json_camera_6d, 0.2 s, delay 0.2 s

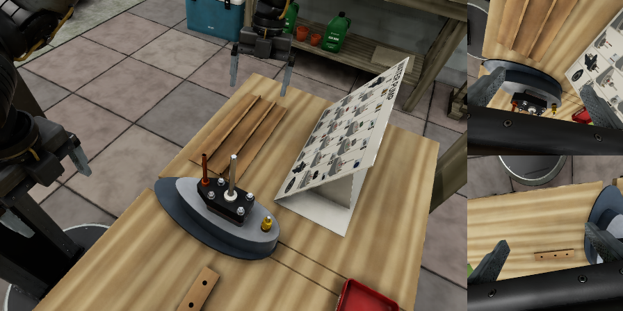R -278 65 455, -5 63 78, 41 -70 59, 110. L 58 -165 688, -11 80 59, 97 22 -12, 110. Base. Camera 1468, 5 -63 -77
{"right": {"position": [-0.278, 0.065, 0.455], "rotation": [-0.911, -0.346, 0.224, 0.410, -0.696, 0.590], "gripper": 0.110}, "left": {"position": [0.058, -0.165, 0.688], "rotation": [0.222, -0.555, 0.802, 0.969, 0.219, -0.117], "gripper": 0.110}, "base": [0.000, 0.000, 0.000]}

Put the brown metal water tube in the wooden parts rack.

{"right": {"position": [-0.275, 0.064, 0.457], "rotation": [-0.911, -0.348, 0.222, 0.409, -0.694, 0.592], "gripper": 0.110}, "left": {"position": [0.061, -0.164, 0.691], "rotation": [0.221, -0.553, 0.803, 0.968, 0.221, -0.115], "gripper": 0.110}, "base": [0.036, 0.001, 0.079]}
